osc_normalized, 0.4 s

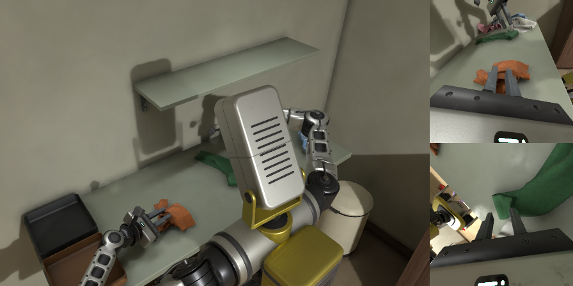R 400 -230 67, -38 26 -89, 74 -50 -46, 35. L 380 102 60, 20 -94 -28, -91 -8 -40, 17. Base. Camera -303 468 917, 61 -52 -60, -65 -76 0

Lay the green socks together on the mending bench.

[-0.100, 0.072, -0.026, -0.223, -0.318, 0.000, 0.27, 0.000, 0.000, 0.000, 0.000, 0.000, 0.000, 0.68, 0.000, 0.000, 0.000]
